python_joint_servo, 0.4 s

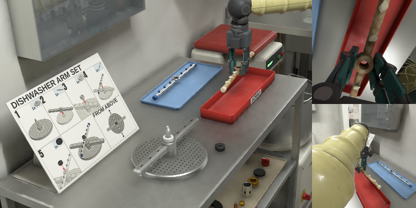R joints 127 59 70 116 -68 -93 -42, 623 -278 134, 0 0 -100, -99 -11 0, 32. Torso joints 455. Camera -93 1357 906, 49 -74 -46, -85 -53 -6
arm.servo_j([2.215, 1.022, 1.229, 2.017, -1.181, -1.628, -0.736])
arm.gripper.move(0.032)
torso.move(0.455)

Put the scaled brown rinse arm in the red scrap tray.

arm.servo_j([2.196, 1.070, 1.171, 2.051, -1.242, -1.578, -0.657])
arm.gripper.move(0.000)
